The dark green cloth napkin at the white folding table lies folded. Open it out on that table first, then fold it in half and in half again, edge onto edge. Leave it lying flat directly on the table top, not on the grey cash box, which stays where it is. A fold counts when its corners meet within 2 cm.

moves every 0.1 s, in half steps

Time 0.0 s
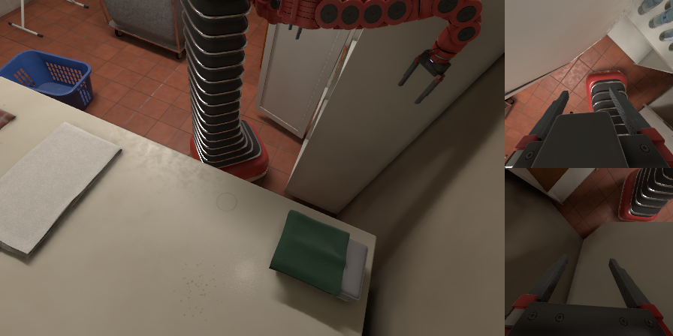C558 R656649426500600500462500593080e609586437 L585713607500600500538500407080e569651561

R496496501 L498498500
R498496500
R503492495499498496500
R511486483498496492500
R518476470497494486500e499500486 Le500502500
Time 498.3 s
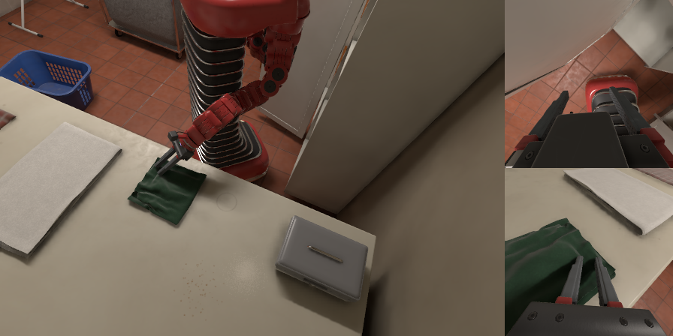C558 R441711370432564465455500589023e502690434 L584768607500600500538500407080e569705561

R498508502
R500508502
R500508500
R500508500
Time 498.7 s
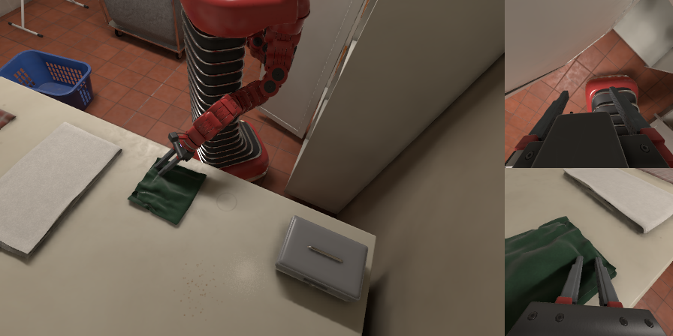C558 R441712370432564465455500589023e502691435 L584768607500600500538500407080e569705561

R498508500
R498498500
hold
hold
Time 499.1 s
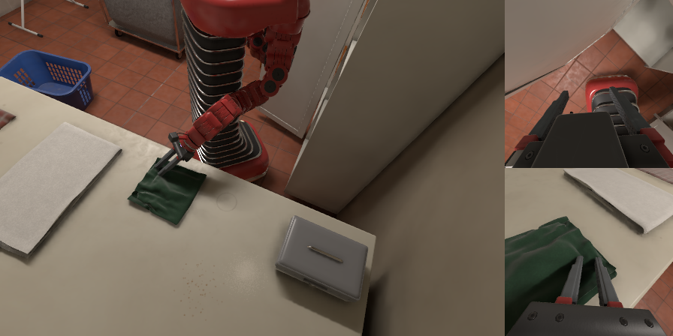C558 R441712370432564465455500589023e502691435 L584768607500600500538500407080e569705561

hold
hold
hold
R498500502
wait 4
R500500502500500500494
hold
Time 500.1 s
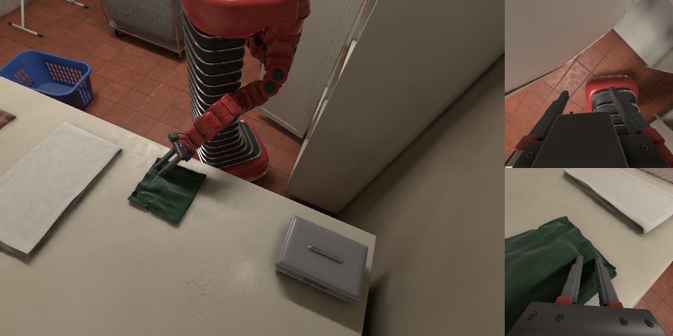C558 R441712370432564465455500589023e502691435 L584768607500600500538500407080e569705561

hold
R498500500500500500494
hold
R498500500500500498496
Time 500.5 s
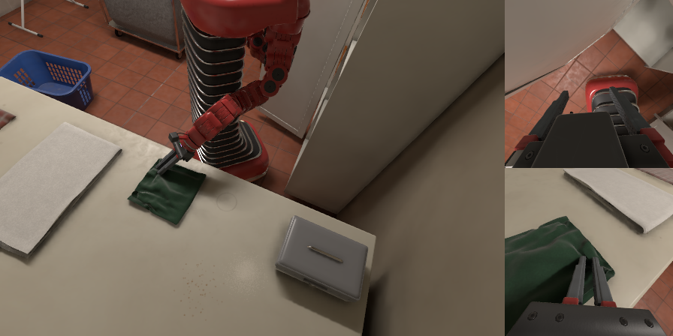C558 R441712370431564465455500589007e502691435 L584768607500600500538500407080e569705561

hold
R498500500500500498497
hold
hold
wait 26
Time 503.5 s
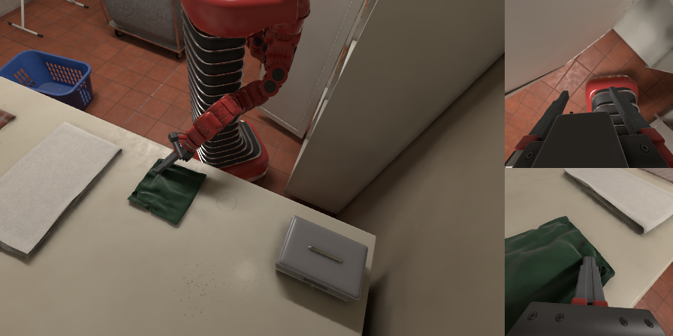C558 R441712370432564465455500589000e502691435 L584768607500600500538500407080e569705561

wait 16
R501480504500500502500
R504460509499500504500
R506446519
R504444528497500507500
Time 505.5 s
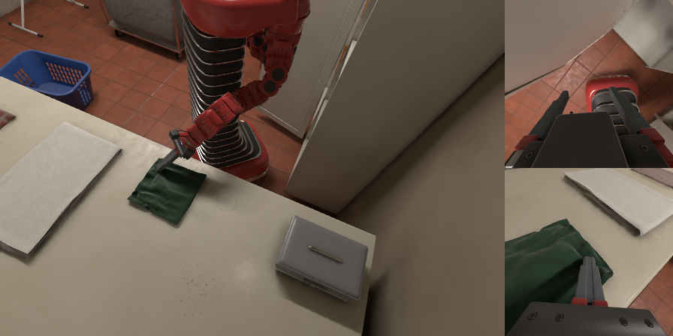C558 R442709370431564465455500589000e502690435 L584768607500600500538500407080e569705561

R503458524
R501476516
hold
hold
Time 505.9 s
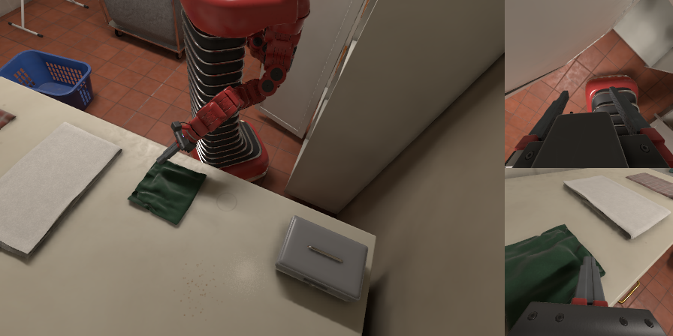C558 R443703374430561464455500589000e500688438 L584768607500600500538500407080e569705561

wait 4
R498496500
hold
hold
hold
R498498500500500500540
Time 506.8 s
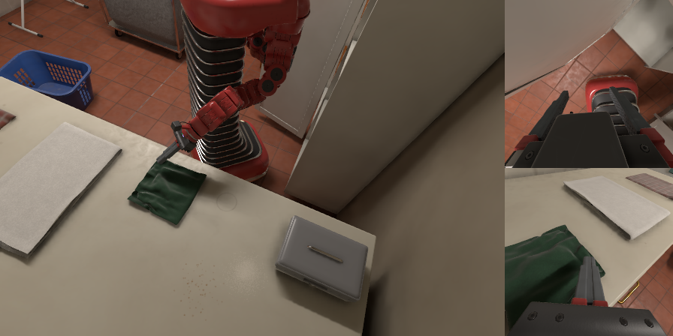C558 R443703374430561464455499589000e500688438 L584768607500600500538500407080e569705561

R498498500500500500540
R500498500500500500540
R500498500500500500540
R500498500500500498540
